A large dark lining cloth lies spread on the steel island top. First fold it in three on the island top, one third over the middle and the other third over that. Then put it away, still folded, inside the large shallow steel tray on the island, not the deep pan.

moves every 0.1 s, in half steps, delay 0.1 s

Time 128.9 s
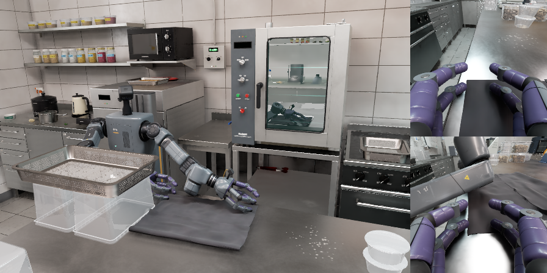C516 R453668607586524456455500411036t522472676i522527676m478533676r478471676e319649713 L546668572586540469466500406038t522528676i522471676m478467676r478532676e474673694

Rt500505500i500494500m500494500r500505500 Lt500495500i500505500m500505500r500495500
Rt500505500i500494500m500494500r500505500 Lt500495500i500505500m500505500r500495500
Rt500505500i500494500m500494500r500505500 Lt500495500i500505500m500505500r500495500
Rt500505500i500494500m500494500r500505500 Lt500495500i500505500m500505500r500495500
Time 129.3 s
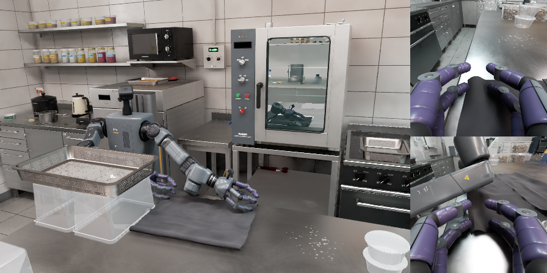C516 R453668607586524456455500411023t522479676i522520676m478529677r478476676e319649713 L546668572586540469466500406025t522521676i522477676m478472676r478527676e474673694

Rt500505500i500494500m500493499r500505500 Lt500495500i500505500m500505500r500495500
Rt500505500i500494500m500493499r500505500 Lt500495500i500505500m500506500r500495500
Rt500505500i500494500m500493499r500505500 Lt500495500i500505500m500506500r500495500
Rt500505500i500494500m500494500r500505500 L500504498t500495500i500505500m500506500r500495500
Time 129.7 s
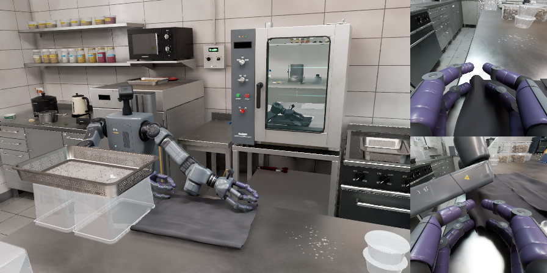C516 R453668607586524456455500411009t522485676i522513676m478523676r478482676e319649713 L546668572586540469466500406013t522515676i522483676m478477676r478522676e474673694

Rt500505500i500494500m500494500r500505500 Lt500495500i500505500m500506500r500494500
Rt500505500i500494500m500494500r500505500 Lt500495500i500505500m500506500r500494500
Rt500505500i500494499m500493499r500505500 Lt500495500i500505500m500507500r500494500
Rt500505500i500494499m500493499r500506500 Lt500495500i500505500m500507499r500494499
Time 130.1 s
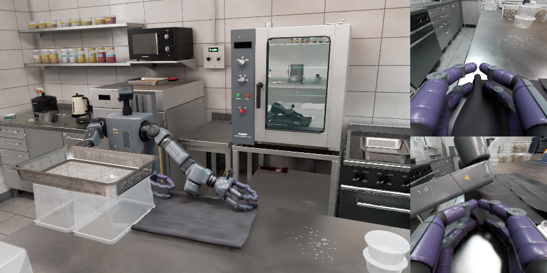C516 R453668607586524456455500411000t522491676i522507677m478518677r478488676e319649713 L546668572586540469466500406001t522509676i522488676m478483677r478516676e474673694

Rt500506500m500493500r500506500 Lt500495500i500505500m500507499r500494499
Rt500507499m500494500r500506500 Lt500495500i500506500m500507500r500494500
Rm500493499r500506499 Li500507499m500506500r500495500
Rm500492499r500506499 Li500508499m500506500r500495500
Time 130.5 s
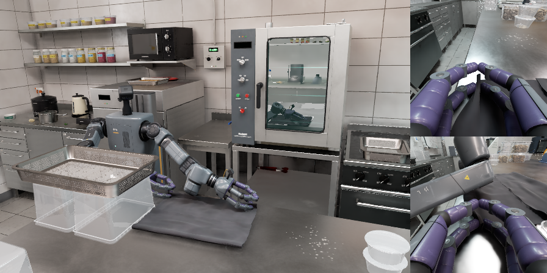C516 R453668607586524456455500411000t522493678i522508678m478514677r478493677e319649713 L546668572586540468466500406000t522506677i522490678m478490677r478511676e474673694

Rt500507497i500491496m500493497r500506497 Li500508498m500507499r500493499
Rt500516492i500478489m500480490r500519490 Lm500508499r500492499
Rt500525486i500464479m500467481r500533480 Lt500492496i500511495m500509496r500492496
Rt500532480i500455469m500457473r500542471 Lt500483492i500524488m500522489r500478489
Lt500474485i500538477m500535478r500465479
Rt500531481 Lt500468480i500546469m500543470r500457471
Lm500543471
Lr500457472
R500502500 L500502500
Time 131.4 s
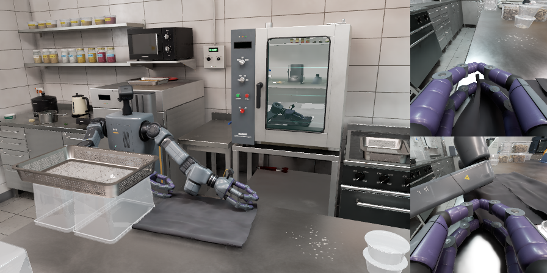C516 R453668607586524456455500411000t522495676i522508678m478512677r478494676e320649713 L546668572586540468466500406000t522504677i522492678m478492677r478510677e474673694

R500498500 L500498500
R502492502500500502500 L500492502
R502482504e497474494 L499482506
R505476510502500502500e494470497 L499474512
R508476519 L502474522
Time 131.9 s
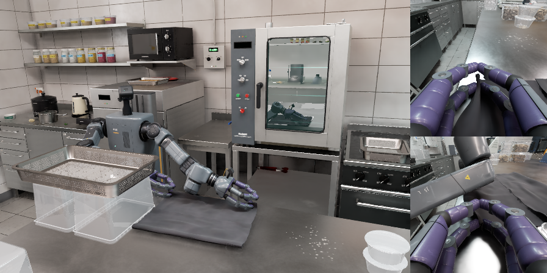C516 R454666607586525456455500411000t522495676i522508678m478512677r478494676e319646713 L546666573586540469466500406000t522504677i522492678m478492677r478510677e474672694

R515480533500498502500 L509480533500500502500
R521488544500498504500 L517490545
R526494556502498504500 L523494552502502502500
R526496560502498502500 L524496556e525520546
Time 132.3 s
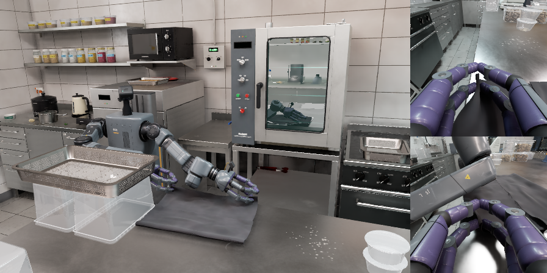C516 R457662614586527457455500411000t522495676i522508678m478512677r478494676e317640712 L547662579585541468465499406000t522504677i522492678m478492677r478510677e478674699

R524498560502496502500 L524496556e521520544
R526498560502496502500 L524496556e510524539
R526498560500498502500 L524498556500500502500e506526538
R526498560500498502500 L524498556e504526536
